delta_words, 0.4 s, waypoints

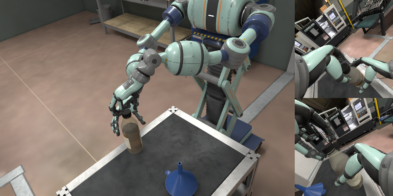R -156 649 650, 35 43 -83, -92 0 -38, 93, tips 15 -7 124, 21 101 125, 4 101 125, -12 101 122. L -156 558 649, -11 99 -4, 90 12 43, 57, tips 15 -10 124, 24 -83 125, 6 -83 125, -10 -41 66. Camera 772, -8 62 78, 99 13 0

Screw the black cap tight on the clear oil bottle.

R left 25 up 14 away 64 tipaway 0 open 3t500496499i500505499m500505500r500505500 L right 14 up 55 near 9 tipnear 2 cw 2 tipleft 5 open 12t500506500i500493500m500493500r500500499
